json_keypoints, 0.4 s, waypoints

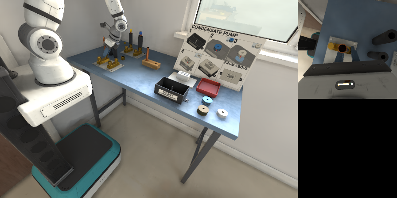R 413 56 857, -17 47 -87, 94 33 0, 22. Camera -177 -624 1222, 67 36 -64, 54 -84 9
{"arm": {"points": [433.0, -1.1, 960.4, 393.4, 48.8, 856.6, 432.7, 62.6, 856.6]}}

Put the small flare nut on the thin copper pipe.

{"arm": {"points": [413.2, -4.5, 960.8, 394.2, 54.6, 856.3, 432.9, 54.9, 856.6]}}
